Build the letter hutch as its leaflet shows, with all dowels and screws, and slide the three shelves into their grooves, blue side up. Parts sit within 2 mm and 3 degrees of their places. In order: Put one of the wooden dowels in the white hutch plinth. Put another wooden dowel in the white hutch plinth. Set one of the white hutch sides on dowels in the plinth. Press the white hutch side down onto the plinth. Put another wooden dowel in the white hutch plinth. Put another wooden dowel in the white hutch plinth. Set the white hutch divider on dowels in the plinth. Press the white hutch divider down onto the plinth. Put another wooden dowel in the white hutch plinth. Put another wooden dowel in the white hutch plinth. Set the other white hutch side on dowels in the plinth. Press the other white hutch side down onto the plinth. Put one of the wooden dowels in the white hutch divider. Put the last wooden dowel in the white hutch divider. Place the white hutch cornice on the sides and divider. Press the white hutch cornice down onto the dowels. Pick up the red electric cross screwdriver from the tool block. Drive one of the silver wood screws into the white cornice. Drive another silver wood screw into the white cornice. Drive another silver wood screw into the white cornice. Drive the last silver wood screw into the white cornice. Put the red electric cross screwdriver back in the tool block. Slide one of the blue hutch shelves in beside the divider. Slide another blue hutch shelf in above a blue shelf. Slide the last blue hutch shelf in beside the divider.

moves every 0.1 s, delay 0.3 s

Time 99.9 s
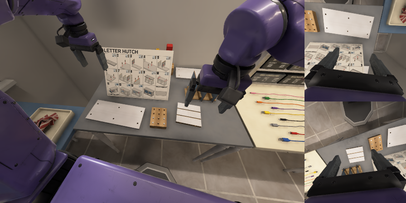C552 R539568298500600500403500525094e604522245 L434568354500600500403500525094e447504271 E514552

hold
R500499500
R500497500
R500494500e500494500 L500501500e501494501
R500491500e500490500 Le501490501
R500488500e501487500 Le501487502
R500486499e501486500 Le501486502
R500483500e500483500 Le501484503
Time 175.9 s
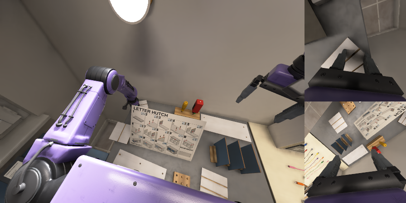C552 R581569296500600500429500570094e622539227 L462684371500600500423500564051e455561323 E514552

L497503498500484500500
L497503498500484500500
L497503498500485500500
L497503498500487500500
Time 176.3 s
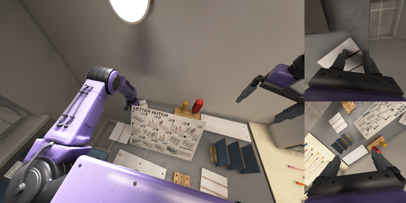C552 R581569296500600500429500570094e622539227 L461684371500600500412500547051e456561323 E514552

L498503498500490500500
L499503498500493500500
hold
hold
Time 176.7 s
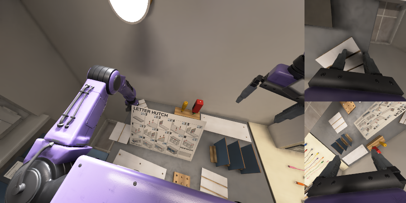C552 R581569296500600500429500570094e622539227 L460684370500600500405500531051e457560322 E514552

hold
L500498500
L500495500499500500505
L501490501499499500500
L503485501499497500503
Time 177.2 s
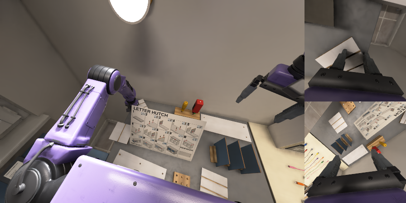C552 R581569296500600500429500570094e622539227 L460684369500600500404500528052e457560322 E514552

L505487501497493500500
L508492501494488500506
L510498501492485500500
L511500501491484499506
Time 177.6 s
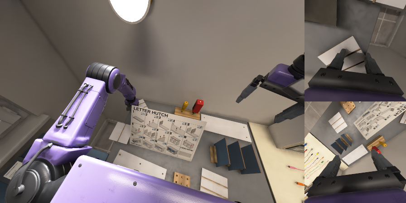C552 R581568296500600500429500570094e622539227 L461680369500600498403501524059e458557321 E514552

L510501501491484499500
L510499501492484499507
L510499501492484499500
L511498501492484499506
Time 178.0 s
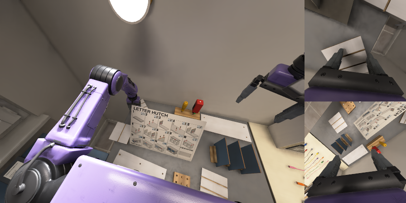C552 R581569296500600500429500570094e622539226 L464679370502599488400503504071e459561321 E514552

L511499501492484499500
L510499501492484499506
L510500501492484499500
L510500501492484499504
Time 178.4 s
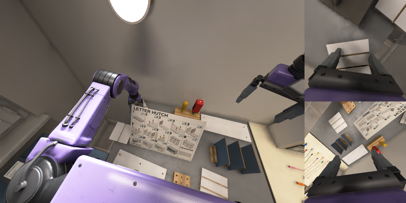C552 R581569296500600500429500570094e622539227 L468678370507597478401503483084e458566323 E514552

L509503501493486499500
L507505501494489500500
L504508500496493500500
L501508500
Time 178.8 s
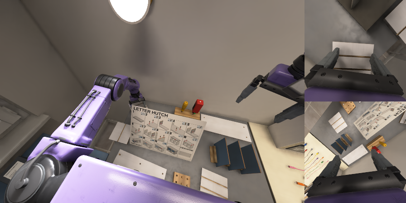C552 R581569296500600500429500570094e622539227 L472678371513595471407501463094e456572323 E514552

L500506500
hold
hold
hold
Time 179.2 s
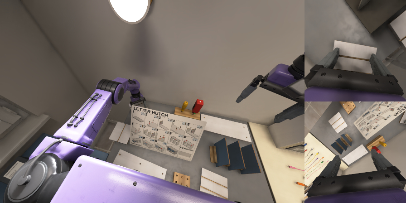C552 R581569296500600500429500570094e622539227 L473681371514594468409499458094e456577323 E514552

L499501501
L499502502
hold
hold
hold
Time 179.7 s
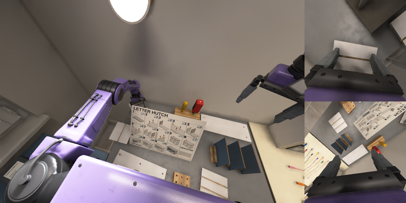C552 R581569296500600500429500570094e622539227 L473682371514594468409500458094e455578324 E514552

L500501499
hold
L500502500
L500502500
L500503500
L500503500
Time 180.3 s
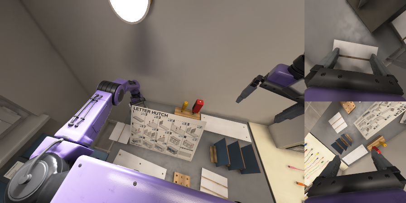C552 R581569296500600500429500570094e622539227 L473682371514594468409500458094e455579324 E514552

hold
L500500500
hold
hold
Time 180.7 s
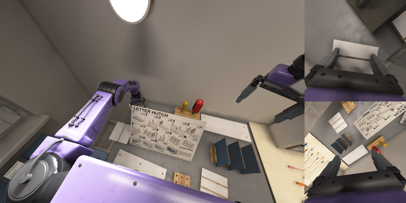C552 R581569296500600500429500570094e622539227 L473683371515594468409500458094e455580324 E514552

hold
hold
hold
hold
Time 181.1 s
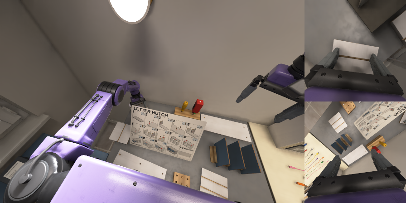C552 R581569296500600500429500570094e622539227 L473683371515594468409500458094e455580324 E514552

L499502500500498500500
L499503499500495500500
L498504499500492500500
L497504498500489500500
L496505498500487500500
L496505498500486500500
L497504498500486500500
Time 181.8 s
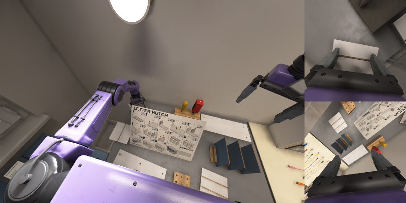C552 R581569296500600500429500570094e622539227 L472683372516594469411500453094e455579324 E514552

L497504497500486499500
L497504497500486499500
L496504498500486499500
L496505498500486500500
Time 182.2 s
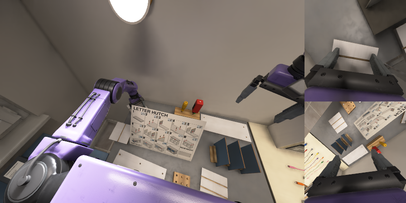C552 R581569296500600500429500570094e622539227 L471683371521594473422499438094e453575325 E514552

L496504499501486500500
L496504499501486499500
L496504499500487499500
L496505499500487499500
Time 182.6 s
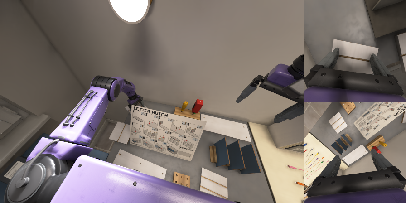C552 R581569296500600500429500570094e622539227 L470683371525594477433499425094e452572325 E514552

L496504499500486499500
L495504499501486499500
L495504499501486500500
L495504500501486500500
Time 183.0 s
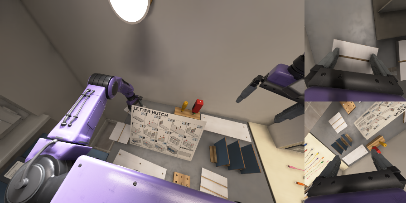C552 R581569296500600500429500570094e622539227 L468683371528594482447499415094e451569325 E514552

L495504499500487499500
L495504497500487499500
L495504494501490499500
L495504491501494500500
